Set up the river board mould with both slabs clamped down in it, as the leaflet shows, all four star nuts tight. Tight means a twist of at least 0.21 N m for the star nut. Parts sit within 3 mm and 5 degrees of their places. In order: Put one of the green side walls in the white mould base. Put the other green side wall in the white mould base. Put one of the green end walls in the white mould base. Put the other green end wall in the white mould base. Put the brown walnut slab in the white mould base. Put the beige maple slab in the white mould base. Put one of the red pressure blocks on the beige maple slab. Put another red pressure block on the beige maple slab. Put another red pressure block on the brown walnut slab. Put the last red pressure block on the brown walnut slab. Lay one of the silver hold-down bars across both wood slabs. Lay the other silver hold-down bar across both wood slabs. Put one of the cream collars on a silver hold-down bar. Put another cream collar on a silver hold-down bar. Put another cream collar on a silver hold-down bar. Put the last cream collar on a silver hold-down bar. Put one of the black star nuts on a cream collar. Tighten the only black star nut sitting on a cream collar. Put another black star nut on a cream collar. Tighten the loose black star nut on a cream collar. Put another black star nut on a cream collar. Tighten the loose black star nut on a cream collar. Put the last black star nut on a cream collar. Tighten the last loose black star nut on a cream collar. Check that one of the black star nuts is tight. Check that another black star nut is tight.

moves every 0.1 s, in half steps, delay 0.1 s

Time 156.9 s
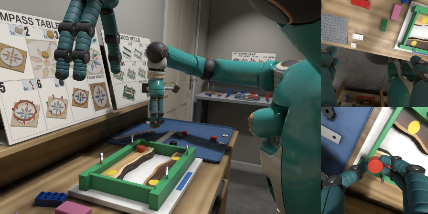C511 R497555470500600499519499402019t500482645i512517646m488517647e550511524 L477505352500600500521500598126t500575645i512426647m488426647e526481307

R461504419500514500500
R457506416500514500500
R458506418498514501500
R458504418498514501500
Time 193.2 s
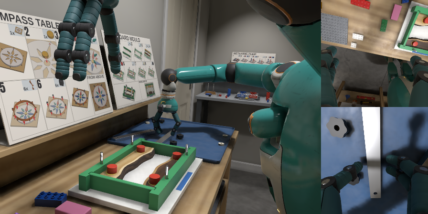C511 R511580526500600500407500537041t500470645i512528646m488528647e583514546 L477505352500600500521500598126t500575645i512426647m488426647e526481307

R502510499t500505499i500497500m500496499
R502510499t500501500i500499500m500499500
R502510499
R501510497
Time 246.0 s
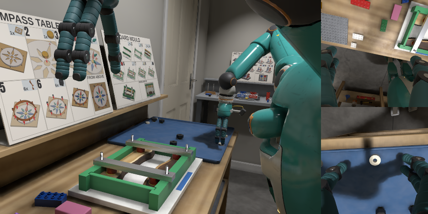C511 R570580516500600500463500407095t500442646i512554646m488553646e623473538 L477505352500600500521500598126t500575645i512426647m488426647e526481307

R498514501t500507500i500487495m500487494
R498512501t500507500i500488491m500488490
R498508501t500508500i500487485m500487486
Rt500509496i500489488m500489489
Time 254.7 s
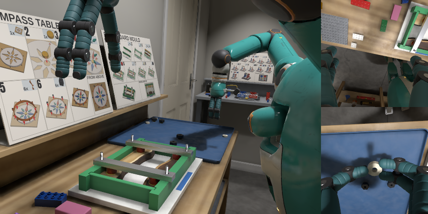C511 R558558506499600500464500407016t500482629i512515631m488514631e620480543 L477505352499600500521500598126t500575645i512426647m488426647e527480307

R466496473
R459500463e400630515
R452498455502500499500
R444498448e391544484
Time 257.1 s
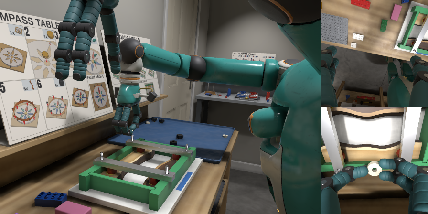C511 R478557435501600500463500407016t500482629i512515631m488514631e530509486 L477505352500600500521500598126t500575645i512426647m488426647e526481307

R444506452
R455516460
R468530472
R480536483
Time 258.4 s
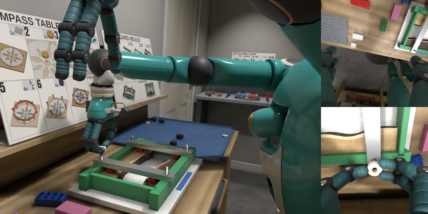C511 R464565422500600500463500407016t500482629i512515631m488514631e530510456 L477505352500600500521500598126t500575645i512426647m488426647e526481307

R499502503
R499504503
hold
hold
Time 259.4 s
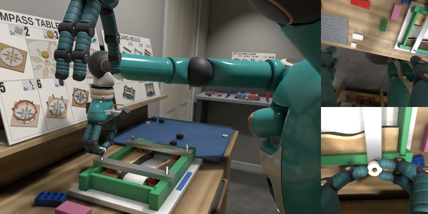C511 R463566422500600500463500407016t500482629i512515631m488514631e530511457 L477505352500600500521500598126t500575645i512426647m488426647e526481307

R500504500
R500506500
R500506500
R500506500
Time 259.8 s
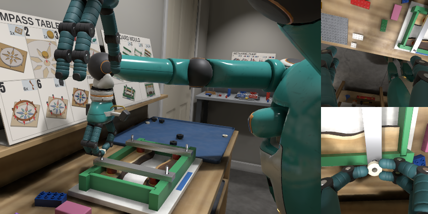C511 R463567422500600500463500407016t500482629i512515631m488514631e530511456 L477505352500600500521500598126t500575645i512426647m488426647e526481307

R500506500
R500508500
R500510500
R502510499
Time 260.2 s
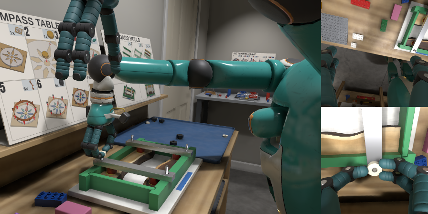C511 R463569422500600500463500407016t500482629i512515631m488514631e530512456 L477505352500600500521500598126t500575645i512426647m488426647e526481307

R502510499
R500508500
R498508501
R498506501
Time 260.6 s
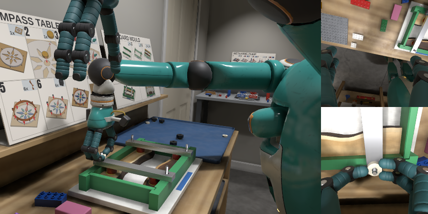C511 R464571422500600500463500407016t500482629i512515631m488514631e530513457 L477505352500600500521500598126t500575645i512426647m488426647e526481307

R500504500
hold
hold
Rt500502499m500497498
Rt500501500i500499500m500499500
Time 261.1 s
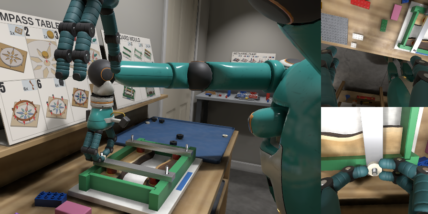C511 R463571422500600500463500407016t500482629i512515631m488514631e530514457 L477505352500600500521500598126t500575645i512426647m488426647e526481307

Rt500499500i500501500m500501500
Rt500498500i500503500m500503500
Rt500496500i500504500m500504500
Rt500495500i500505500m500505500
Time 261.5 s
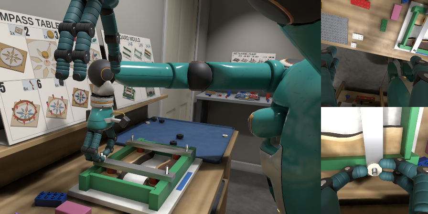C511 R463571422500600500463500407018t500480630i512515631m488515631e530514457 L477505352500600500521500598126t500575645i512426647m488426647e526481307

Rt500493500i500510500m500511500
Rt500496500i500511500m500511500
Ri500510500m500510500
Ri500503500m500503500
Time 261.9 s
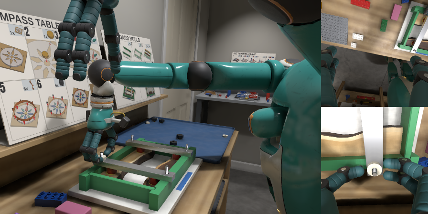C511 R463571422500600500463500407033t500474630i512524630m488524630e530514457 L477505352500600500521500598126t500575645i512426647m488426647e526481307

Ri500499500m500499500
Ri500497500m500497500
hold
hold
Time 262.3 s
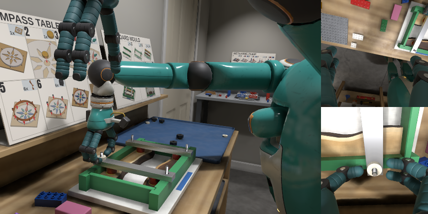C511 R463571422500600500463500407035t500474630i512526630m488526630e530514457 L477505352500600500521500598126t500575645i512426647m488426647e526481307

R500492500
R500480500
R500462500
R505452502
R518452518e492474556
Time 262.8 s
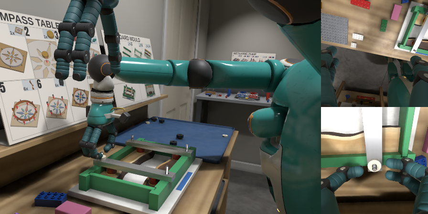C511 R463567422500600500463500407035t500474630i512525630m488525630e530511457 L477505352500600500521500598126t500575645i512426647m488426647e526481307

R530456536
R545472553
R557488563
R563498571
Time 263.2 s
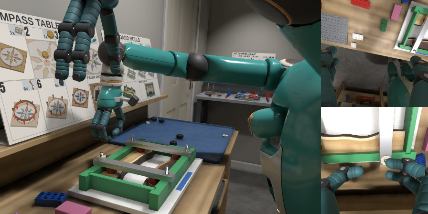C511 R470558429499600500463500407035t500474630i512525630m488525630e529508474 L477505352500600500521500598126t500575645i512426647m488426647e526481307

R564502573e526506608
R564502573
R566502572
R566504572
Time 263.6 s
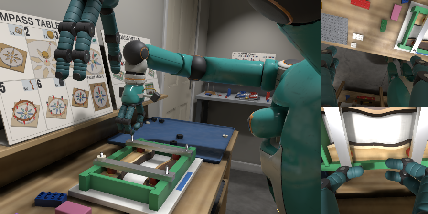C511 R484557445499600500463500407035t500474630i512525630m488525630e534509499 L477505352500600500521500598126t500575645i512426647m488426647e526481307

R566502572
R568502571
R567502569
R567502569
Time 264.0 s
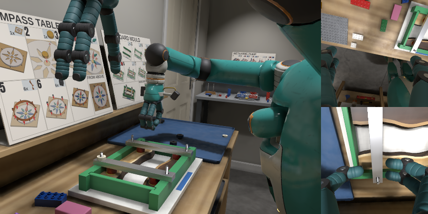C511 R499558460499600500463500407035t500474630i512525630m488525630e545511518 L477505352500600500521500598126t500575645i512426647m488426647e526481307

R566502567e568490566
R566502567
R564498568
R565498570
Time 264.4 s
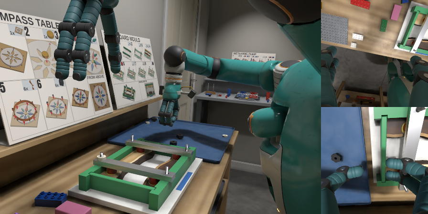C511 R514558476499600500463500407035t500474630i512525630m488525630e560509534 L477505352500600500521500598126t500575645i512426647m488426647e526481307

R564498568
R564500568
R567500569
R567502569
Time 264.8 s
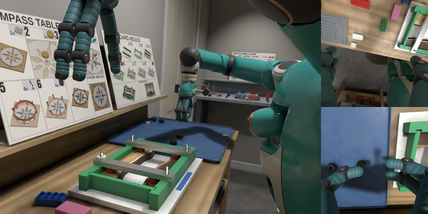C511 R528558491499600500463500407035t500474630i512525630m488525630e580505545 L477505352500600500521500598126t500575645i512426647m488426647e526481307

R565504570
R566504572
R565500570
R565498570
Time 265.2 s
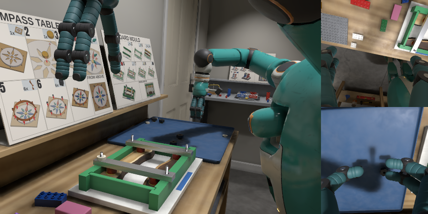C511 R543559507499600500463500407035t500474630i512525630m488525630e605496549 L477505352500600500521500598126t500575645i512426647m488426647e526481307

R565498570
R566498572e592440460
R566498572
R565504570
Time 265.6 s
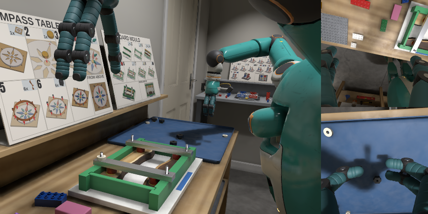C511 R558558523500600500463500407035t500474630i512525630m488525630e628481542 L477505352500600500521500598126t500575645i512426647m488426647e526481307

R563510571
R561526567
R560542561
R552560550
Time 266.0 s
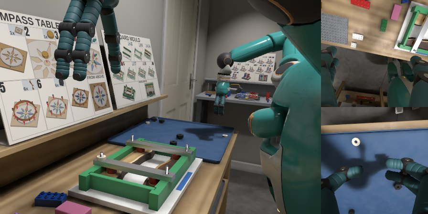C511 R572561538499600500463499407035t500474630i512525630m488525630e641473533 L477505351500600500521500598126t500575645i512426647m488426647e526481307

R541572540
R526572525
R510562511
R501546502
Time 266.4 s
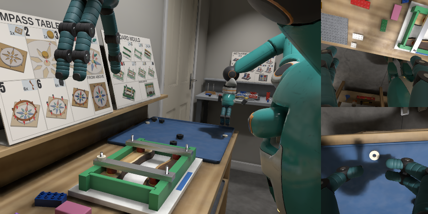C511 R581576547500600499463499407035t500474630i512525630m488525630e640473533 L477505352500600500521500598126t500575645i512426647m488426647e526481307

R499530498
R501516497
hold
R499502498
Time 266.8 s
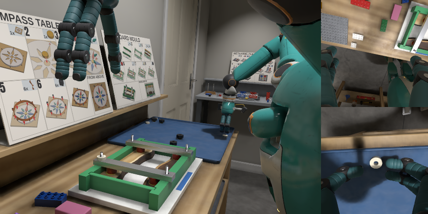C511 R582583547500600500463500407035t500474630i512525630m488525630e637475536 L477505352500600500521500598126t500575645i512426647m488426647e526481307

hold
hold
R498502501
R498504501
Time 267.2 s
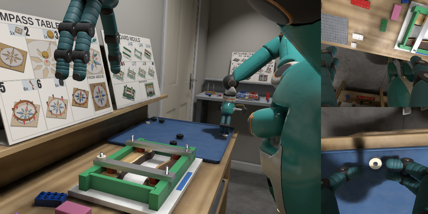C511 R581584547500600500463500407035t500474630i512525630m488525630e637476536 L477505352500600500521500598126t500575645i512426647m488426647e526481307

R500510500
R499516498500502500500
R499518498
R499518498
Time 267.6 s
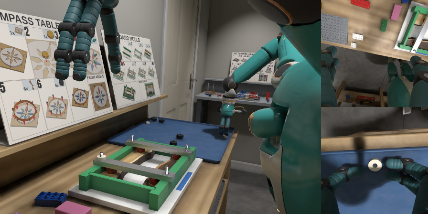C511 R581586547500600500463500407035t500474630i512525630m488525630e635477537 L477505352500600500521500598126t500575645i512426647m488426647e526481307

R499514498
R499510498
R499506498
R500504500
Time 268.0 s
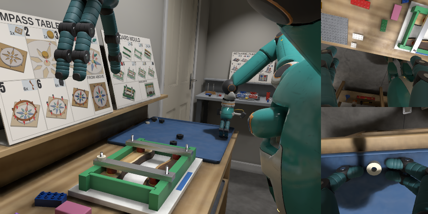C511 R581589546500600500463500407035t500474630i512525630m488525630e634478538 L477505352500600500521500598126t500575645i512426647m488426647e526481307

hold
R500502500
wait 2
Rt500501499i500498500m500498500
Rt500502499
Rm500497499
Rt500499501i500501501m500501501
hold
Ri500502501m500502501
Ri500502501
Rm500502501
Ri500502501m500502501
Rm500503501
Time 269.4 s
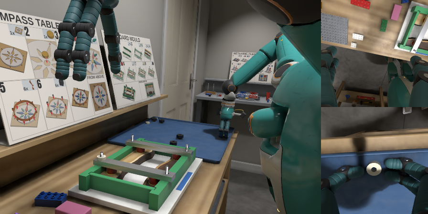C511 R581589546500600500463500407034t500474629i512525630m488525630e634478539 L477505352500600500521500598126t500575645i512426647m488426647e526481307

Ri500503501
Rt500501500i500501501m500501501
Rt500505500i500496500m500496500
hold
Ri500495500m500495500
Rt500503500i500495500m500495500
Ri500496500m500495500
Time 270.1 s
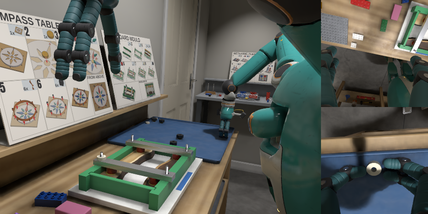C511 R581589546500600500463500407026t500479629i512521630m488521630e634478539 L477505352500600500521500598126t500575645i512426647m488426647e526481307

Ri500496500m500495500
Rt500502500i500496500m500495500
Rt500503500i500496500m500496500
Rt500501500i500496500m500495500
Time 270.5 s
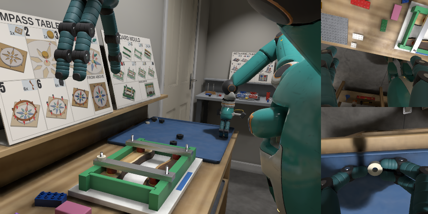C511 R581589546500600500463500407019t500481629i512517630m488516630e633478539 L477505352500600500521500598126t500575645i512426647m488426647e526481307

Rt500499500i500500501m500499500
R500500500t500502499i500499499m500499499
R501498502i500499499m500499499
R500494500t500505499i500497499m500498499
R500488500m500497499
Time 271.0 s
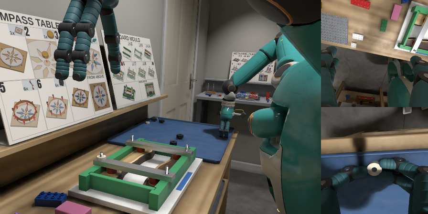C511 R581589546500600500463500407017t500481629i512515630m488514630e634478538 L477505352500600500521500598126t500575645i512426647m488426647e526481307

R500484500
R500482500
R500482500
R500486500
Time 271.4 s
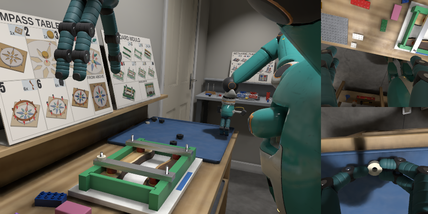C511 R581586546500600500463500407016t500482629i512515631m488514631e635477537 L477505352500600500521500598126t500575645i512426647m488426647e526481307

hold
hold
hold
R498494501
R497484499
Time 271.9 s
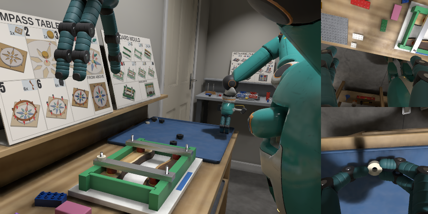C511 R581584546500600500463500407016t500482629i512515631m488514631e636476536 L477505352500600500521500598126t500575645i512426647m488426647e526481307

R496466497
R493450495
R489430492
R486416487
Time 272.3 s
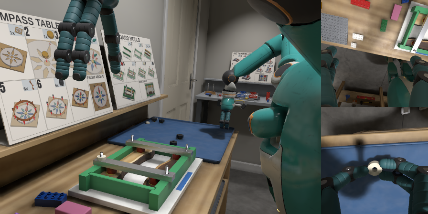C511 R580577546500600500462500407016t500482629i512515631m488514631e639473534 L477505352500600500521500598126t500575645i512426647m488426647e526481307

R480422470499498498500
R473440451
R464464433
R459484420
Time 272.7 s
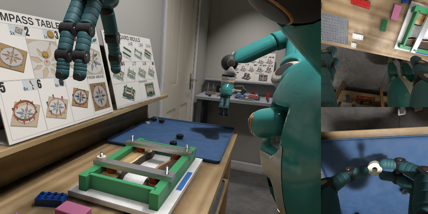C511 R576560539500600500463500407016t500482629i512515631m488514631e643471530 L477505352500600500521500598126t500575645i512426647m488426647e526481307

R459494415
R460498417
R458500418
R458502418
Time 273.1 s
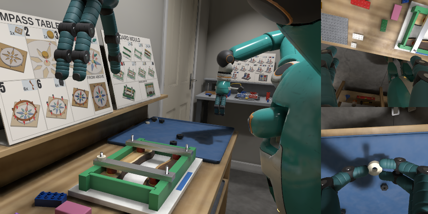C511 R567558521500600500463501407016t500482629i512515631m488514631e635475536 L477505352500600500521500598126t500575645i512426647m488426647e526481307

R458500418
R458498418
R456498419e387580533
R454500418
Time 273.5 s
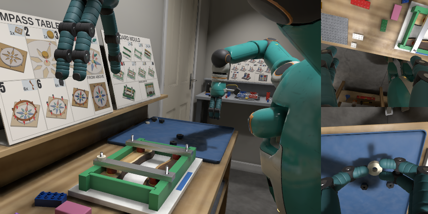C511 R557558502500600500463500407016t500482629i512515631m488514631e616489547 L477505352500600500521500598126t500575645i512426647m488426647e526481307

R454498415
R456498415
R459500415
R458500418
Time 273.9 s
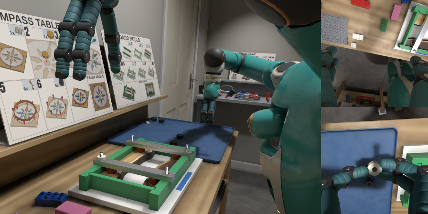C511 R547557484500600500463500407016t500482629i512515631m488514631e586505547 L477505352500600500521500598126t500575645i512426647m488426647e526481307

R457500416
R459500415
R459500415
R457502416
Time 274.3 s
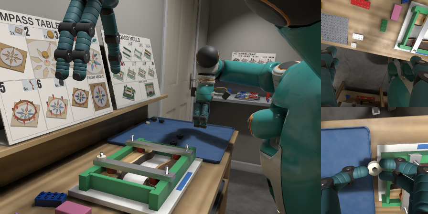C511 R538557465501600500463500407016t500482629i512515631m488514631e561512535 L477505352500600500521500598126t500575645i512426647m488426647e526481307

R458500418
R458498418e440492427
R458500418e449470427
R457502421
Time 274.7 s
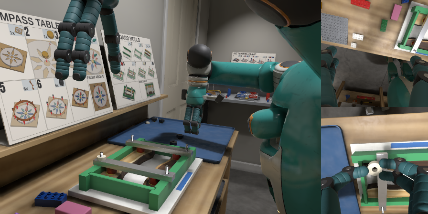C511 R528557447501600500463501407016t500482629i512515631m488514631e544513518 L477505352500600500521500598126t500575645i512426647m488426647e526481307

R456502419
R457498416
R458496418
R461498419e472490420
